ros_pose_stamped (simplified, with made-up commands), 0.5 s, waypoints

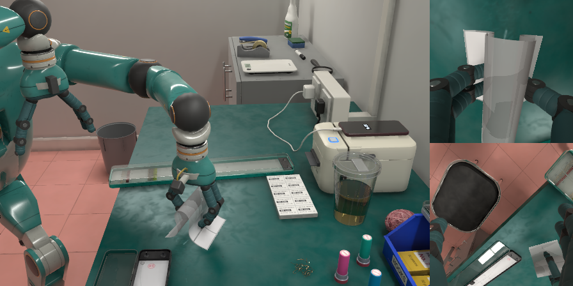R 432 82 951, 0 0 -100, 0 100 0, 126, tips 0 -75 146, 12 74 147, -12 74 147. L 680 233 789, -1 0 -100, -93 -36 1, 26, tips 0 24 144, 12 -19 145, -12 -19 145. Camera 1207 -230 1310, -63 63 -45, 71 70 -2
right_pose: {position: {x: 0.4315, y: 0.0823, z: 0.9511}, orientation: {x: 0.000, y: 1.000, z: 0.000, w: 0.001}}
right_gripper: {position: 0.1261}
right_thumb: {thumb_x: 0.0000, thumb_y: -0.0749, thumb_z: 0.1456}
right_index: {index_x: 0.0115, index_y: 0.0736, index_z: 0.1467}
right_middle: {middle_x: -0.0115, middle_y: 0.0736, middle_z: 0.1467}
left_pose: {position: {x: 0.6796, y: 0.2332, z: 0.7893}, orientation: {x: 0.823, y: -0.568, z: -0.004, w: 0.001}}
left_gripper: {position: 0.0259}
left_thumb: {thumb_x: 0.0000, thumb_y: 0.0241, thumb_z: 0.1438}
left_index: {index_x: 0.0115, index_y: -0.0186, index_z: 0.1452}
left_middle: {middle_x: -0.0115, middle_y: -0.0190, middle_z: 0.1449}

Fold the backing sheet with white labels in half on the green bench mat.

right_pose: {position: {x: 0.4315, y: 0.0823, z: 0.9510}, orientation: {x: 0.000, y: 1.000, z: 0.000, w: 0.001}}
left_pose: {position: {x: 0.6795, y: 0.2330, z: 0.8005}, orientation: {x: 0.823, y: -0.568, z: -0.005, w: 0.001}}
left_gripper: {position: 0.0114}
left_thumb: {thumb_x: 0.0000, thumb_y: 0.0164, thumb_z: 0.1426}
left_index: {index_x: 0.0115, index_y: -0.0108, index_z: 0.1441}
left_middle: {middle_x: -0.0115, middle_y: -0.0111, middle_z: 0.1438}
